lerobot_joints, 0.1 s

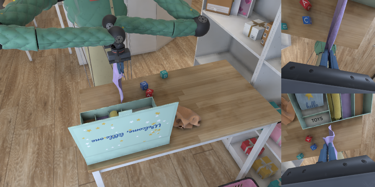R joints 91 39 -104 126 -97 79 96, 585 -69 253, 0 0 -100, -15 -99 0, 4. L joints 68 25 -89 138 70 -99 102, 402 -40 231, 0 0 -100, -16 -99 0, 5. Torso joints 835. Base. Camera 1492 -335 962, -67 28 -68, 42 91 -4
{"right_j1.pos": 91.3, "right_j2.pos": 39.0, "right_j3.pos": -103.7, "right_j4.pos": 125.6, "right_j5.pos": -97.1, "right_j6.pos": 79.0, "right_j7.pos": 96.0, "right_grip.pos": 4, "left_j1.pos": 67.9, "left_j2.pos": 24.6, "left_j3.pos": -89.0, "left_j4.pos": 138.1, "left_j5.pos": 69.7, "left_j6.pos": -99.4, "left_j7.pos": 102.4, "left_grip.pos": 5, "t1.pos": 835.2, "forward.pos": 0.0, "left.pos": 0.0, "turn_left.pos": 0.0}

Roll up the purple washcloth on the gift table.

{"right_j1.pos": 91.3, "right_j2.pos": 39.0, "right_j3.pos": -103.7, "right_j4.pos": 125.5, "right_j5.pos": -97.2, "right_j6.pos": 79.0, "right_j7.pos": 96.0, "right_grip.pos": 0, "left_j1.pos": 67.8, "left_j2.pos": 24.6, "left_j3.pos": -89.0, "left_j4.pos": 138.0, "left_j5.pos": 69.8, "left_j6.pos": -99.4, "left_j7.pos": 102.4, "left_grip.pos": 4, "t1.pos": 835.3, "forward.pos": 0.0, "left.pos": 0.0, "turn_left.pos": 0.0}
